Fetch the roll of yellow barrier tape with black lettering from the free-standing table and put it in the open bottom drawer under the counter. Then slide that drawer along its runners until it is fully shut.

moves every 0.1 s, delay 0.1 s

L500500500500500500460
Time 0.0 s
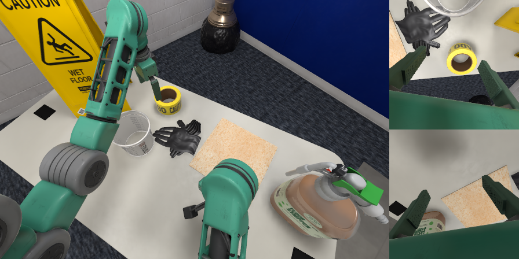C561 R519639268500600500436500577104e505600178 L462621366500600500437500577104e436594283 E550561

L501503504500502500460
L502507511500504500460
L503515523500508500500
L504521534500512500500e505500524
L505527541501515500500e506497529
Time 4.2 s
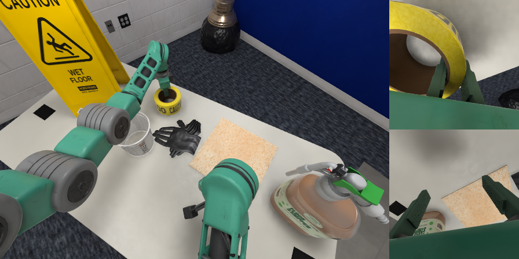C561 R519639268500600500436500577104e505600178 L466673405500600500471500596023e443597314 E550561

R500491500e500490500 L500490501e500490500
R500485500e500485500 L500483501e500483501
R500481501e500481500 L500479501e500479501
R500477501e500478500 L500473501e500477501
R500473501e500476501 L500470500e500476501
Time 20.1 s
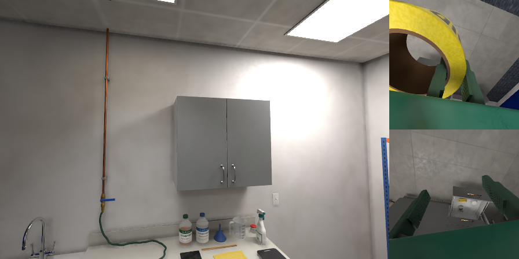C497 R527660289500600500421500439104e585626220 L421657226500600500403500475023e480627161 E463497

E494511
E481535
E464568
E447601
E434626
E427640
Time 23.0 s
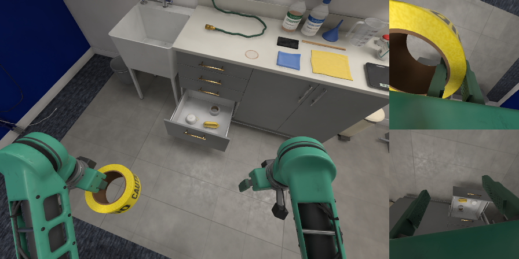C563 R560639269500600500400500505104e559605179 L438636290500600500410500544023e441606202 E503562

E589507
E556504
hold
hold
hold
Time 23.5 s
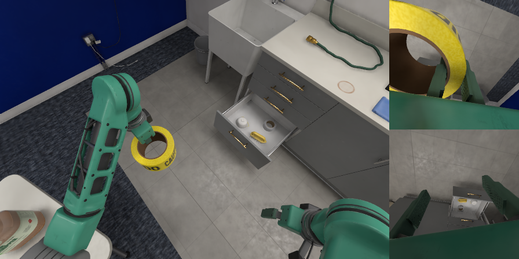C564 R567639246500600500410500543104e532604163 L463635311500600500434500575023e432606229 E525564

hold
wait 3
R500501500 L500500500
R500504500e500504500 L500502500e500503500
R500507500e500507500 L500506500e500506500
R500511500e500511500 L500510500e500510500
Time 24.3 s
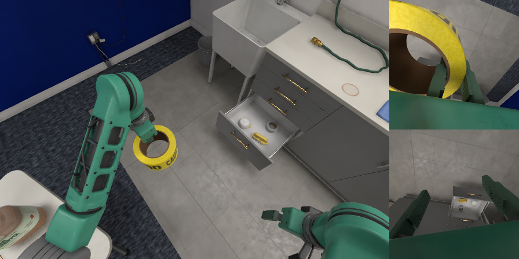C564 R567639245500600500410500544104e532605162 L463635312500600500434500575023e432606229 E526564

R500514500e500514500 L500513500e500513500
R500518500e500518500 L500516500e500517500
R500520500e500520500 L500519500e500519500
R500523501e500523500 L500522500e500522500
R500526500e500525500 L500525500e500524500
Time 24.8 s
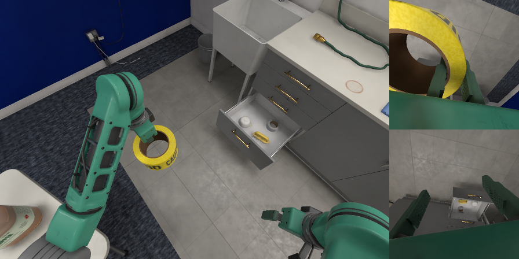C564 R567640245500600500410500544104e532606162 L463636312500600500434500575023e432607229 E526564

R500528500e500526499 L501527500e500526500
R500528500e500526499 L501527500e500526500
R500526500e500525500 L500525500e500525500
R500523500e500524500 L500522501e500522500
R500522501e500523500 L500521500e500521500
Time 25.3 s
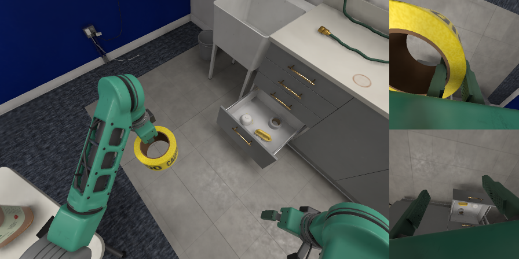C564 R567641245500600500410500544104e532606162 L463637312500600500434500575023e432608229 E526564

R500522501e500522500 L500521500e500521500
R500522500e500522500 L500520500e500521500
R500522500e500522500 L500520500e500521500
R500521500e500522500 L501520500e500521500
R500523500e500522500 L501522500e500522500
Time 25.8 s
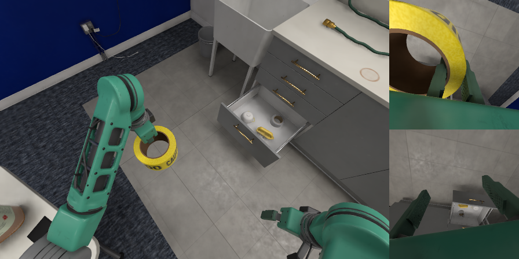C564 R567641245500600500410500544104e532606162 L463637312500600500434500575023e432608229 E526564

R500522500e500522500 L500521500e500521500
R500522500e500522500 L500521500e500521500
R500520501e500521500 L500520500e500520500
R500521501e500521500 L500520500e500520500
R500521500e500521500 L500520500e500520500
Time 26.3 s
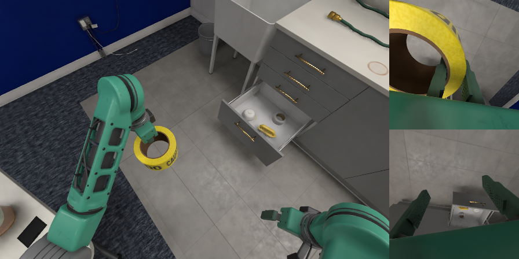C564 R567641245500600500410500544104e532606162 L463637312500600500434500575023e432608229 E526564

R500522500e500522500 L500520500e500520500
R500521500e500522500 L500520500e500520500
R500521500e500521500 L501520500e500520500
R500521500e500521500 L501520500e500520500
R500521500e500521500 L500520500e500520501
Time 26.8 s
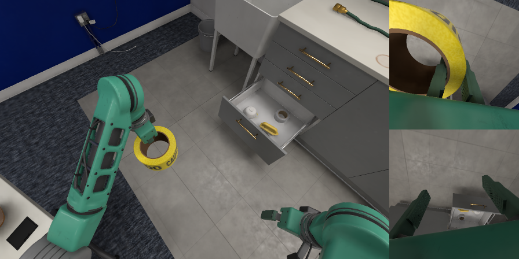C564 R567641245500600500410500544104e532607162 L464637312500600500434500575023e432608229 E526564

R500521501e500521500 L500520501e500520501
R500520501e500520500 L500519501e500520500
R500521500e500520500 L500519500e500519500
R500520500e500520500 L500519500e500519500
R500520500e500521500 L500519500e500519500
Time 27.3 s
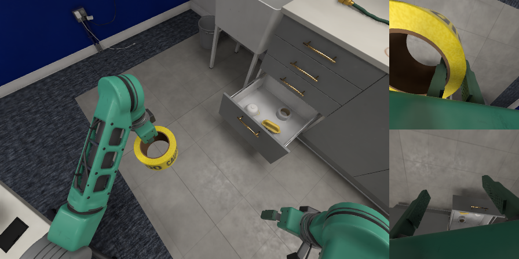C564 R567641245500600500410500544104e532606162 L463637312500600500434500575023e432608229 E526564

R500519501e500520500 L500518500e500519500
R500519500e500519500 L500518500e500518500
R500519500e500519500 L500518500e500518500
R500520500e500520500 L500519500e500519500
R500520500e500520500 L501519500e500520500
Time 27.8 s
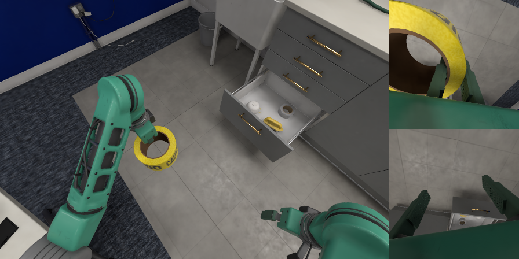C564 R567641245500600500410500544104e532607162 L463637312500600500434500575023e432608229 E526564

R500520500e500520500 L501519500e500519500
R500520500e500520500 L500518500e500518500
R500519501e500519500 L500517500e500518500
R500519501e500519500 L500518500e500518500
R500519501e500519500 L500518500e500518500
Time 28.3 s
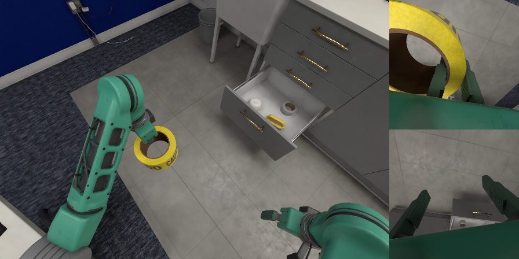C564 R567641245500600500410500544104e532606162 L463637312500600500434500575023e432608229 E526564

R500519500e500519500 L500518500e500518500
R500519500e500519500 L500518500e500518500
R500518500e500519500 L500518500e500518500
R500517500e500518500 L500516500e500517500
R500514500e501516501 L501513500e501514501
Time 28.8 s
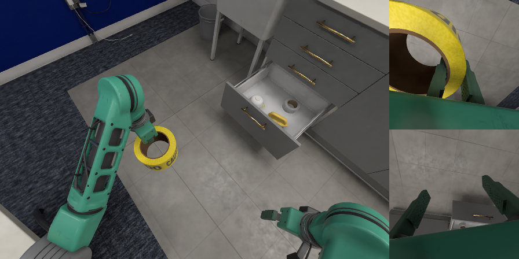C564 R567641245500600500410500544104e532606162 L463637312500600500434500575023e432608229 E526564

R500511500e501513501 L501509501e501511502
R500507501e501509501 L500506501e501507501
Re501504501 Le501503501
hold
hold
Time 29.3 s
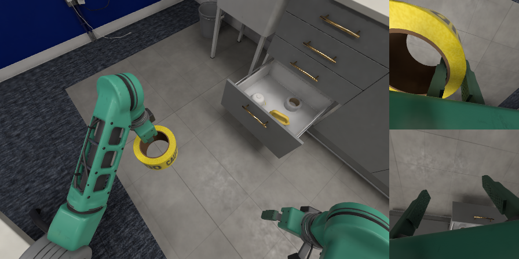C564 R567640245500600500410500544104e532606163 L463636312500600500434500575023e432607229 E526564

hold
L501499500
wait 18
R507499501500500497500
R516498501500500493500e501510503 Le500498501
R527496502501500488500
R535494502501500484500
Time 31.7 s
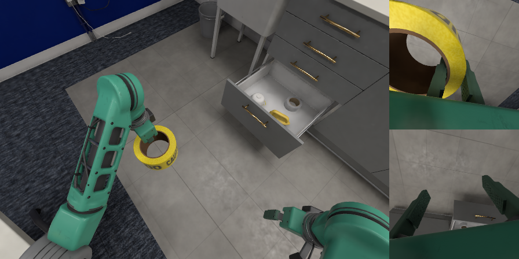C564 R572639245506600500410506544104e532608164 L464636312500600500434500575023e432606229 E526564

R541491503501500481500
R543490503501500479500
R543486503501500478500
R541483502501500479500
R540480502501500479500
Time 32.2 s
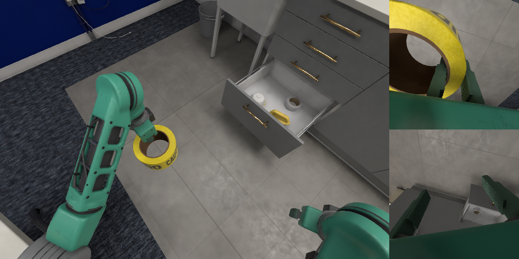C564 R592633247539592502417534544104e534616167 L464635312500600500434500575023e432606229 E526564

R539478502501500479500
R537474503501499478500
R535471503501499478500
R533469502501500478500
R531467502502500479500
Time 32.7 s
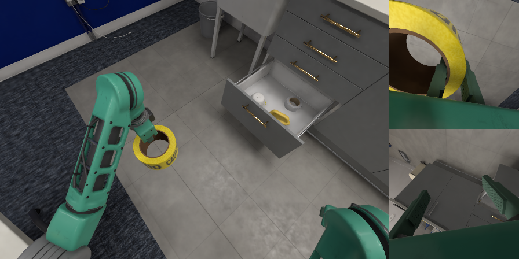C564 R611621248569573503434560544104e535620169 L464635312500600500434500575023e432606229 E526564

R528465502502500479500
R525463502501500478500
R522461502501500478500
R520460502501499479500
R517458501501499479500
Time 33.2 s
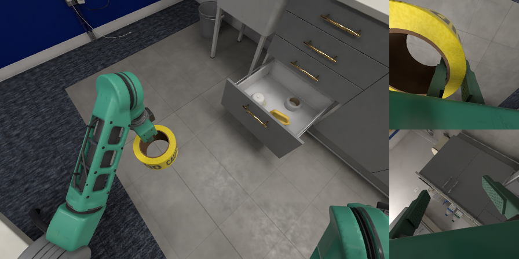C564 R624603248590543504460579546104e535622170 L464635312500600500434500575023e432606229 E526564

R513458501501500479500
R510456501501500479500
R508455502502500479500
R505456501501499479500
R501456501501499479500
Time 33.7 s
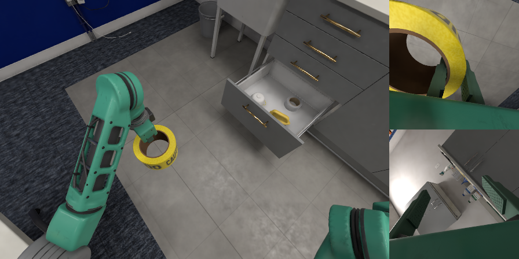C564 R630581249599509505489587547104e535623170 L464635312500600500434500575023e432606229 E526564

R497455500501500479500
R495456501502500479500
R492456501502500479500
R488457500501499479500
R485458499501499479500
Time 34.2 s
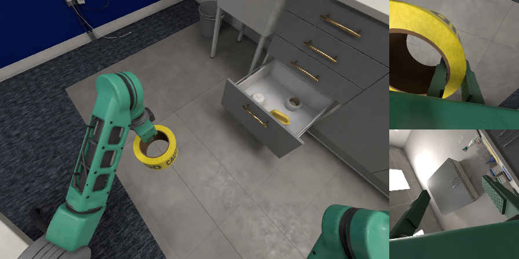C564 R628559249596474505521585549104e535624171 L464635312500600500434500575023e432606229 E526564

R482459499501500478500
R479460500502500478500
R476462500501500479500
R475465499501499480500
R476469499501499482500
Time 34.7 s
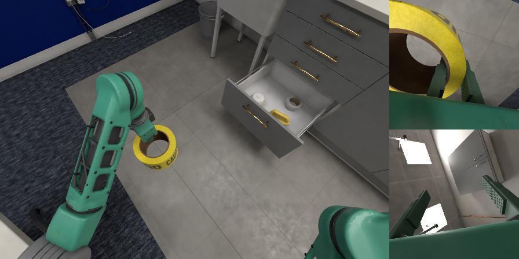C564 R618539248581441504549571550104e535626171 L464635312500600500434500575023e432606229 E526564

R482477499501500486500
R488484500501500490500
R494492500
R497497500500500498500
hold
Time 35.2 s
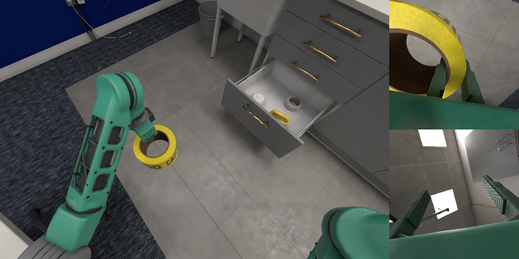C564 R611530248569427504561560551104e536626172 L464635312500600500434500575023e432606229 E526564

hold
hold
B498499500
B491496500
L500499499 B481492500
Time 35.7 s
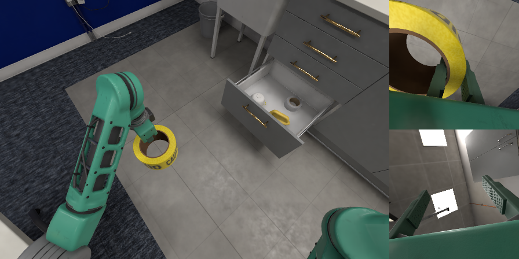C564 R611530248568427504561560551104e536627171 L464635312500600500434500575023e432606229 E526564

B470487500
B461483501
B454480501
B448478501
B443476500
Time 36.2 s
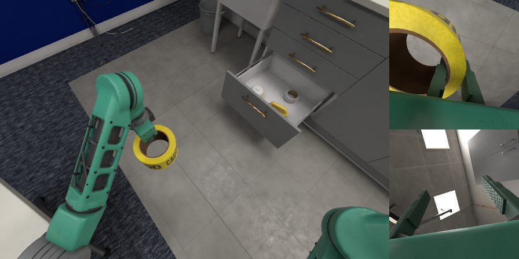C564 R611530248568427504561560551104e536626172 L464635312500600500434500575023e432606229 E526564

B439474500
B437473501
B438473501
B441474501
B445476500
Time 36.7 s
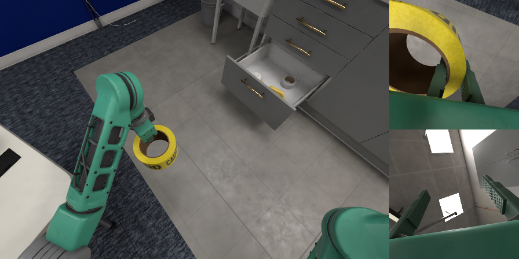C564 R611530248569427504561561551104e536626172 L463635312500600500434500575023e432606230 E526564

B450479500
B457482500
R500500502 B464485501
B473488501
B483493500
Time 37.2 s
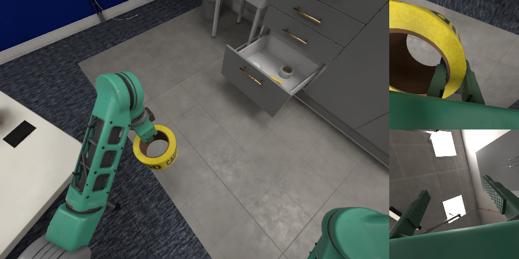C564 R611530248569427504561561551104e536626172 L463635312500600500434500575023e432606230 E526564

B494496500
B500493500
B502482500
B501468500
B501455500
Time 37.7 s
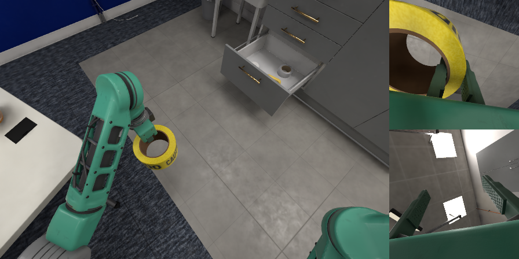C564 R610530248569428504561561551104e537626171 L463635312500600500434500575023e433606229 E526564

B502446500
B502441500
B502438500
B503438500
B503440500
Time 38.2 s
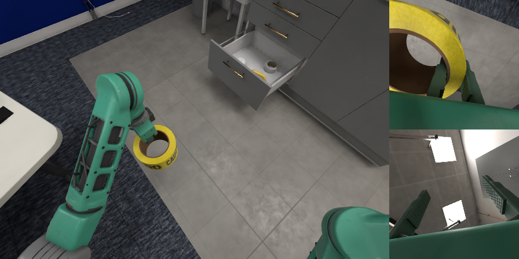C564 R611530248569427504561560551104e536626172 L463635312500600500434500575023e432606229 E526564

B502447500
B501456500
B501468500
B501481500
B502493500
